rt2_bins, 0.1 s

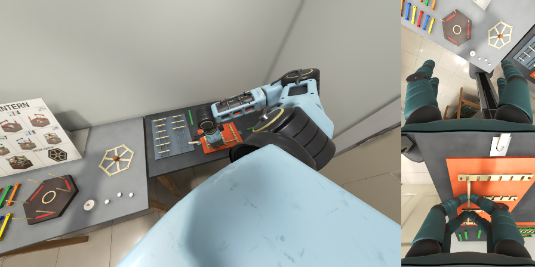R 272 -351 846, -16 -26 -95, 86 -51 0, 0, tips 19 -7 131, 19 9 132, -19 7 131, -19 -5 131. L 534 249 1180, 0 0 -100, 0 -100 0, 112, tips 19 66 131, 19 -66 131, -19 -66 131, -19 66 131. Base. Head -47 57. Camera 102 -52 1430, 38 -40 -84, -73 -69 0

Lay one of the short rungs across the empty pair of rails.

0 128 128 128 128 128 128 255 128 128 128 128 128 128 128 128 128 128 128 128 128 128 128 128 128 128 0 128 128 128 128 128 128 128 128 128 128 128 128 128 128 128 128 128
